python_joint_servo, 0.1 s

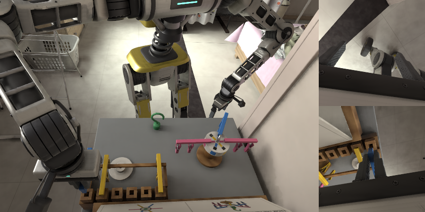R joints 108 71 -121 90 -84 76 39, 434 -438 939, 0 0 -100, -38 -93 0, 11. L joints 48 54 -117 107 -147 48 -81, 218 250 642, 0 0 -100, 26 -97 0, 110. Torso joints 435. Base. Camera 642 -372 1405, -57 34 -74, 43 90 7
right.servo_j([1.892, 1.243, -2.119, 1.572, -1.465, 1.325, 0.677])
right.gripper.move(0.011)
left.servo_j([0.833, 0.941, -2.044, 1.875, -2.560, 0.843, -1.422])
left.gripper.move(0.110)
torso.move(0.435)
base.move(0.000, 0.000, 0.000)

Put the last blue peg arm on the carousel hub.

right.servo_j([1.957, 1.252, -2.075, 1.586, -1.452, 1.430, 0.667])
right.gripper.move(0.000)
